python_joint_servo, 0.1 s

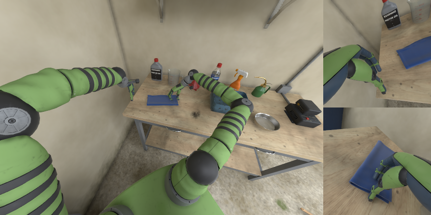R joints 79 64 88 89 -52 70 -59, 581 -487 22, 1 2 -100, 44 90 2, 40, tips 15 13 147, 23 69 144, 6 69 144. L joints -42 39 -6 89 -38 33 39, 629 -139 171, 0 0 -100, -93 37 0, 41, tips 15 -13 147, 23 -69 144, 6 -69 144. Torso joints 459. Camera 42 -42 671, 58 -33 -74, -49 -87 0
right.servo_j([1.373, 1.123, 1.530, 1.561, -0.910, 1.217, -1.035])
right.gripper.move(0.040)
right.move_thumb(0.015, 0.013, 0.147)
right.move_index(0.023, 0.069, 0.144)
right.move_middle(0.006, 0.069, 0.144)
left.servo_j([-0.734, 0.689, -0.104, 1.545, -0.661, 0.567, 0.683])
left.gripper.move(0.041)
left.move_thumb(0.015, -0.013, 0.147)
left.move_index(0.023, -0.069, 0.144)
left.move_middle(0.006, -0.069, 0.144)
torso.move(0.459)

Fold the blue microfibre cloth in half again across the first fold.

right.servo_j([1.371, 1.126, 1.527, 1.561, -0.913, 1.214, -1.036])
right.gripper.move(0.041)
right.move_middle(0.006, 0.070, 0.143)
left.move_thumb(0.015, -0.012, 0.147)
left.move_index(0.023, -0.068, 0.143)
